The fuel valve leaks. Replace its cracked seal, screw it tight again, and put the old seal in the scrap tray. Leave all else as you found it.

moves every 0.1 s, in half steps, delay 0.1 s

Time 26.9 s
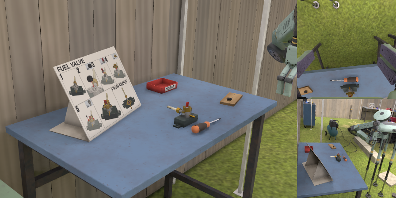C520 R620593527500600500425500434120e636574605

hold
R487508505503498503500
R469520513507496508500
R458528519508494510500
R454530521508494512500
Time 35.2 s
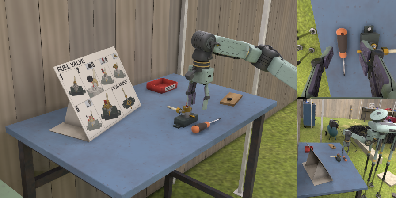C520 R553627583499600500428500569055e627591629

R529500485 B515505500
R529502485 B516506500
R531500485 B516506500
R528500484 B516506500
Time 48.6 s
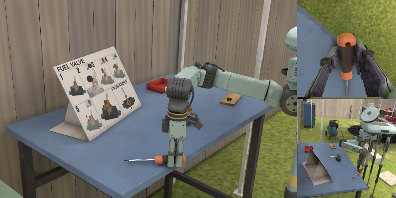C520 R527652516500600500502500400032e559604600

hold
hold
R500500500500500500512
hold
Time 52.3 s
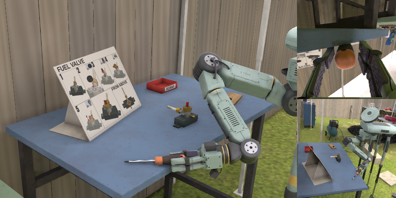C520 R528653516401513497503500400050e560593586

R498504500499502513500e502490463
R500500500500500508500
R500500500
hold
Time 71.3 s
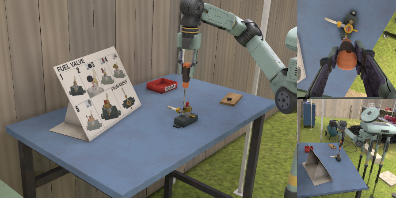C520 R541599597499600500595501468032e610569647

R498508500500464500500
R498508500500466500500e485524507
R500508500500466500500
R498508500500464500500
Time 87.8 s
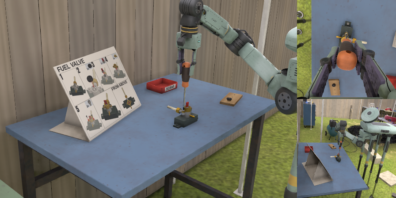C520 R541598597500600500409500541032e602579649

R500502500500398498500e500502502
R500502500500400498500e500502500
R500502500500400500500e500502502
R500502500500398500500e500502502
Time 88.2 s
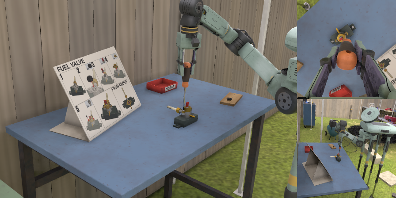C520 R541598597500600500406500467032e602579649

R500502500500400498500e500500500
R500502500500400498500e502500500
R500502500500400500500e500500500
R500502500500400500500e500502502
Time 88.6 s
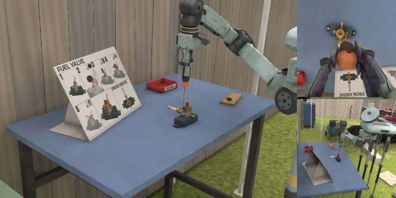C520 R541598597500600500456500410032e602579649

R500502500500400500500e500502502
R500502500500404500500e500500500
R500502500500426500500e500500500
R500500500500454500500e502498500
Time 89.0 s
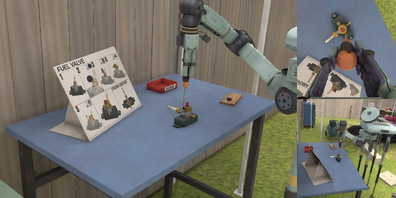C520 R541598597500600500528500404032e602580649

R500500500500484500500
R500498500500504500500
R500494500500508500500
R500492500500506500500
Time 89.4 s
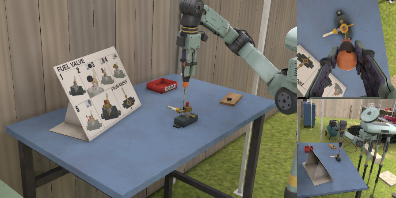C520 R541598597500600500545500411032e602579649

R500492500
R500494500
R500496500
hold
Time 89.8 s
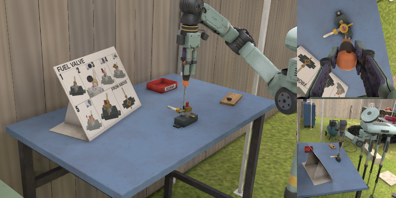C520 R541597597500600500543500410032e602578648

hold
R500498500500544500500
R500498500500586500500e529462494
R500500500500600500500
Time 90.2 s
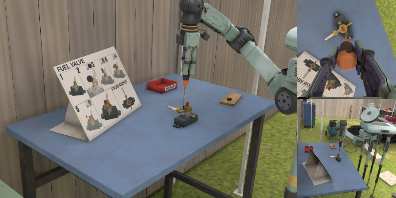C520 R541597597500600500521500402032e603576648

R500500500500602500500
R500500500498600500500e516482497
R500498500498602500500e499504504
R498500500500604500500e500502502
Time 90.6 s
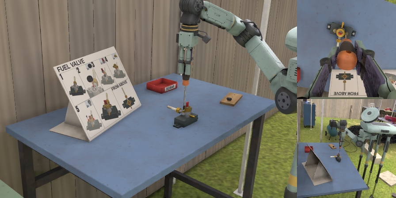C520 R541596597500600500447500415032e609569646

R500500500500602500500e502498500
R500500500500602500500e498506502
R500500502500602500500e500502500
R500500502500602500500e502498500
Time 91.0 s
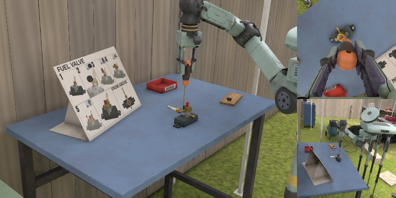C520 R541597597500600500403500477032e608570646

R500500500500602500500e497504503
R500500500500602500500e500500500
R500500500500600500500e504496499
R500498500500602500500e502498500
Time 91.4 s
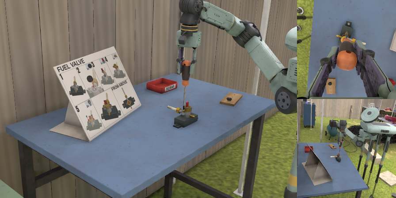C520 R541597597500600500414500551032e609570646

R500500500500602500500e500500500
R500500500500604500500e500502500
R500500500500604500500e500502500
R500500500500602500500e500500500
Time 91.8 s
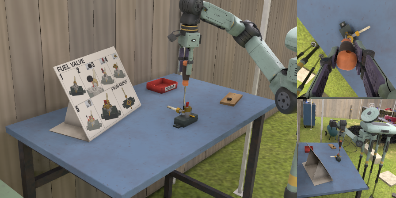C520 R541597597500600500475500597032e609569646

R500500500500602500500e500500502
R500500500500602500500e500500502
R500500500500604500500e500500500
R500500500500602500500e500502500
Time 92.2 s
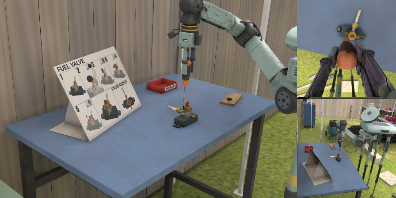C520 R541597597500600500550500587032e609569647

R500500500500598500500e502500500
R500500500500566500500e497506503
R500502500500538500500
R500504500500516500500
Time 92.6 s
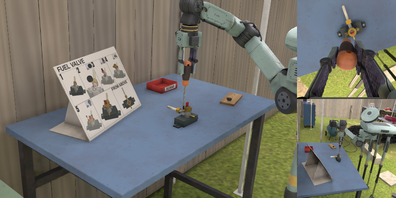C520 R541597597500600500590500543032e609570647

R502504500500504500500
R500504500
R500504500500498500500
R500504500500488500500
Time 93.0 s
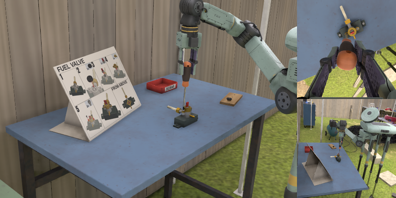C520 R541598597500600500592500539032e609570647

R500504500500472500500
R500502500500444500500
R500502500500414500500
R500502500500400500500
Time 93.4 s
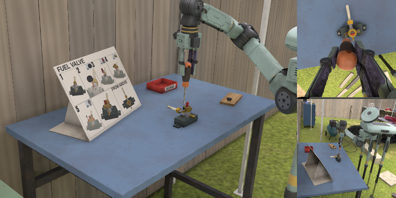C520 R541598597500600500575500566032e607572648

R500502500500400500500
R500502500500400500500e484522503
R500502500500398500500e496508501
R500502500500400500500e500502502
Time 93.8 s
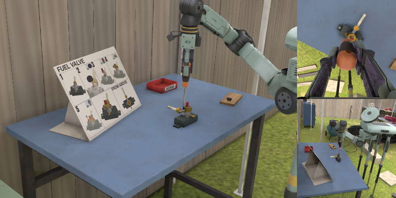C520 R541598597500600500509500600032e602579649

R498502500500400500500e500502502
R498502500500398500500e500502500
R500502500500400500500e500502500
R500504500500400500500e500502502
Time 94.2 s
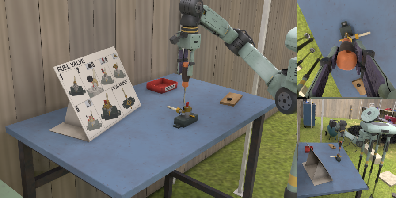C520 R541598597500600500437500578032e602579649

R500504500500400500500e500500502
R500504500500400500500e502500502
R500504500500400498500e500502500
R498504500500400498500e500502500
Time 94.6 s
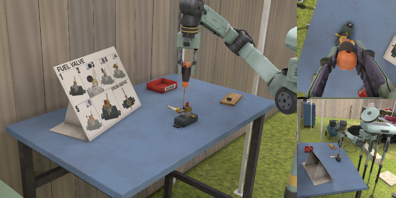C520 R541598597499600500401499513032e602579649

R500504500500398500500e500502502
R500504500500400500500e500502502
R500502500500400500500e500502502
R498502500500400500500e500500500
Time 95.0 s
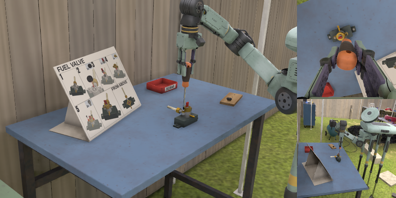C520 R541598597500600500420500440032e602579649

R500504500500400500500e500500500
R500502500500400500500e500500500
R500502500500398500500e500502502
R500502500500400500500e500500500
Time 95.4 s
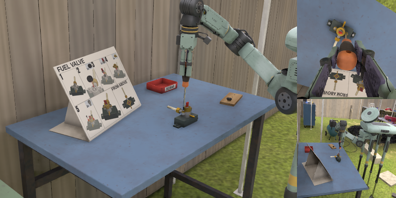C520 R541598597500600500483500401032e602579649

R500502500500406500500e500500500
R500502500500428500500e500500500
R500502500500454500500e500498500
R500500500500484500500
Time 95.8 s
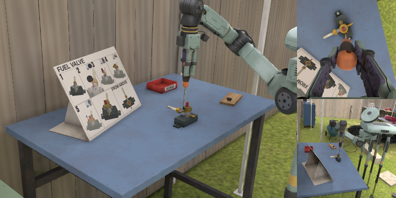C520 R541598597500600500544500410032e602579649

R500498500500504500500
R500496500500508500500
R500492500500506500500
R500492500500504500500
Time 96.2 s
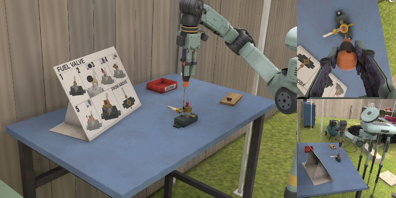C520 R541598597500600500544500410032e602579649

R500492500
hold
hold
hold
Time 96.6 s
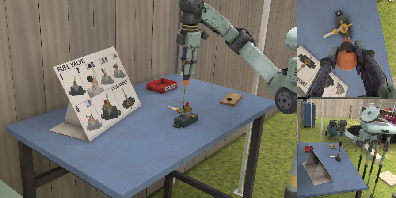C520 R541596597500600500543500410032e602578648

R500500500500544500500
R500500500500586500500
R500498500500600500500e535456491
R500498500500604500500
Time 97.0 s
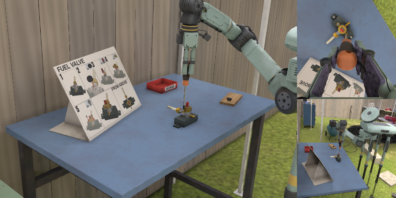C520 R541597597500600500502500400032e605574648

R500500500498602500500e515482495
R500500500498600500500e497506503
R498500500500600500500e498502500
R498500500500602500500e502498500
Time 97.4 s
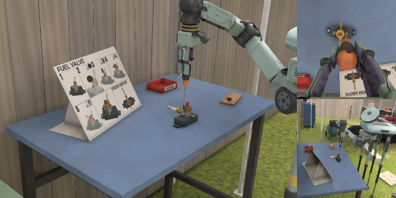C520 R541597597500600500432500426032e609569646

R500500500500604500500e497506503
R500500502500602500500e500502502
R500500500500600500500e502498500
R502498500500602500500e498504500
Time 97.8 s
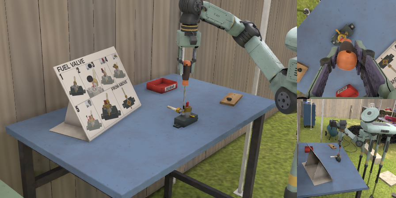C520 R541597597500600500401500486032e609569646

R500500500500602500500e500500500
R500500500500602500500e502498500
R500500500500602500500e497504503
R500500500500604500500e500500500
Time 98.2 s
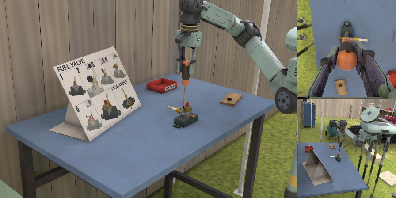C520 R541597597500600500425500567032e609569646

R500500500500604500500e504496499
R502498502500602500500e504498499
R500498502500602500500e502500500
R500500500500602500500e500500500
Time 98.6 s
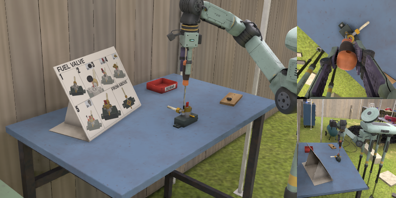C520 R541597597500600500493500600032e609569646

R500500498500604500500e498500500
R500500500500604500500e500500500
R500500500500602500500e500502500
R500500500500598500500e500500500
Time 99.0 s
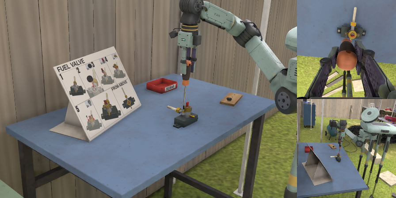C520 R541597597500600500566500575032e609569646

R502500500500568500500e497506503
R502502500500538500500
R500504500500516500500
R500504500
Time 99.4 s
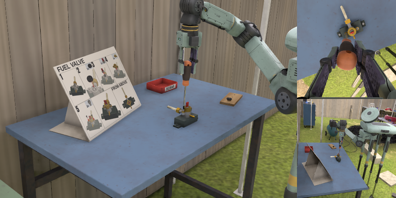C520 R541597597500600500592500540032e609570647

R500506500
R500506500500498500500
R500504500500488500500
R500504500500472500500
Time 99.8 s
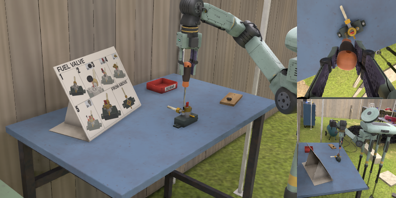C520 R541598597500600500592500540032e609570647

R500504500500442500500
R500504500500414500500
R498504500500402498500
R498504500500398498500
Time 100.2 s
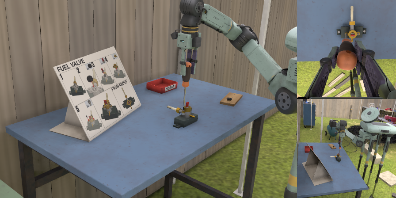C520 R541598597499600500562500579032e606574648

R500504500500398500500e485524505
R500504500498400500500e499508504
R500504502498398500500e500502502
R500504500500398500500e500502502
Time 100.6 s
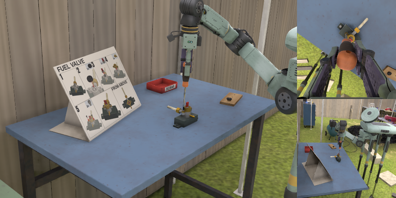C520 R541598597500600500490500599032e602579649

R500504500500400500500e498502500
R500504500500398498500e498502500
R498504500500398498500e500502500
R500504500500398498500e500502500
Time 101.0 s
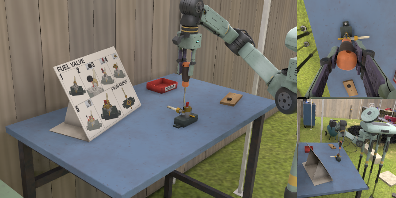C520 R541598597500600500424499565032e602579649

R500504500500398500500e500502502
R500504500500398500500e500502502
R500504500500398498500e500502502
R500504500500400498500e500502500
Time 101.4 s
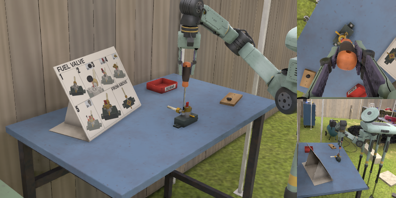C520 R541598597499600500400499494032e602579649

R500504500500400500500e500502502
R500504500500398500500e500502502
R500504500500396498500e500502502
R500504500500400498500e500502500
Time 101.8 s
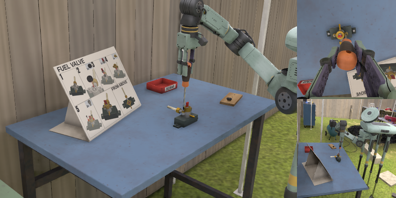C520 R541598597499600500432500427032e602579649

R500504500500398500500e500502502
R500502500500398500500e500502502
R500502500500400500500e500500500
R500502500500404500500e502500500
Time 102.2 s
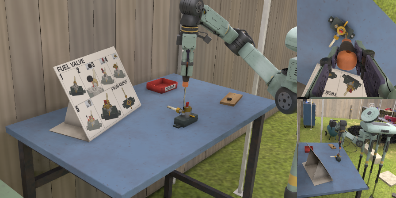C520 R541598597500600500502500400032e602579649

R500502500500426500500e502500502
R500500500500452500500
R500500500500482500500e502496500
R500498500500504500500
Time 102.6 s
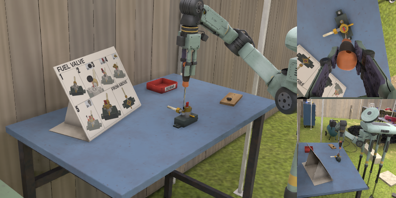C520 R541598597500600500547500412032e602579649

R500494500500510500500
R500492500500506500500
R500492500
R500494500
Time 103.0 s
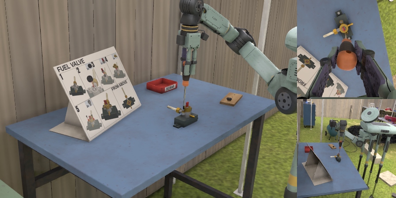C520 R541597597500600500543500410032e602578648

R500496500
hold
hold
hold
R500500500500544500500
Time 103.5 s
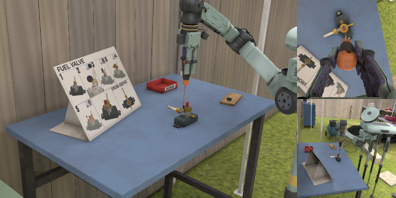C520 R541596597500600500543500410032e602577648

R500500500500586500500
R502498500500600500500e533458491
R500498502498602500500e525470493
R500500502498600500500e514484497
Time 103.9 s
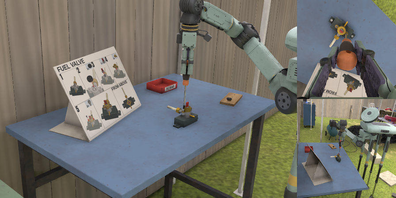C520 R541596597500600501483501401032e607571647

R498500500500600500500e502498500
R500500500500600500500e502496500
R500500500500600500500e504498499
R500500502500600500500e498504502
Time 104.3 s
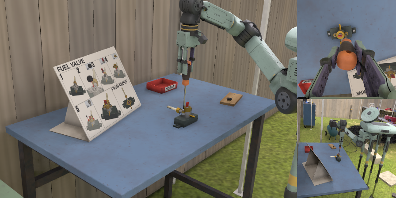C520 R541596597500600500420500441032e609569646

R500500500500602500500e500500500
R500500500500600500500e502498500
R500498500500602500500e497506503
R500498500500602500500e500500500
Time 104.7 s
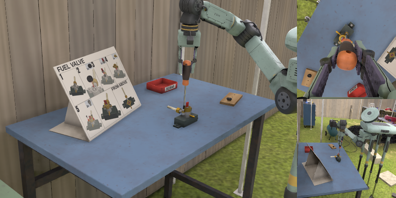C520 R541596597500600500401500514032e609569646

R500500500500600500500e504496499
R500500500500602500500e502500500
R500500500500602500500e500500500
R500500500500602500500e500502502
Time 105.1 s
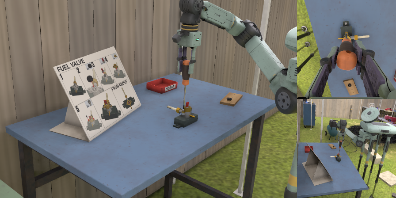C520 R541596597500600500439500580032e609569646

R500500500500600500500e500502502
R500500500500600500500e500500500
R500500500500600500500e500500500
R502500500500600500500e500500500
